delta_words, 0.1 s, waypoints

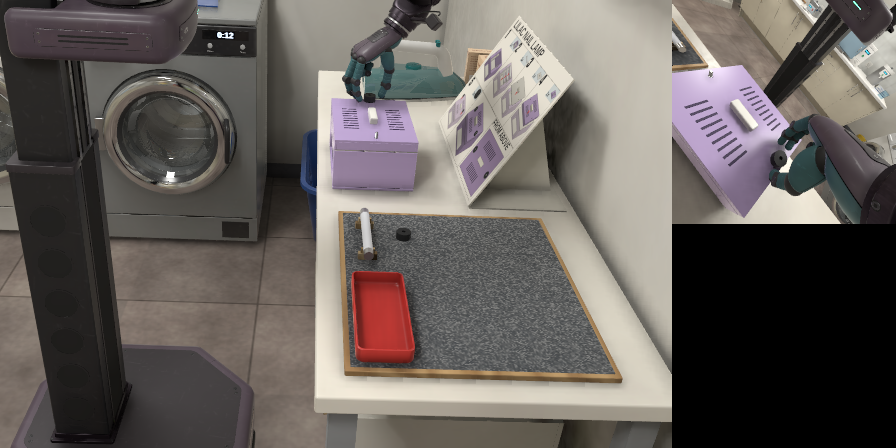R 100 556 1514, 0 100 0, -93 0 -38, 39, tips 15 20 124, 23 74 126, 6 74 125, -10 40 66, -22 39 59. Base. Camera 685, 3 50 86, 100 -5 0

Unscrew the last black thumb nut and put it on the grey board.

R near 1 ccw 1 close 2t500503500i500497500m500497500r500500500l500500499 B500500500
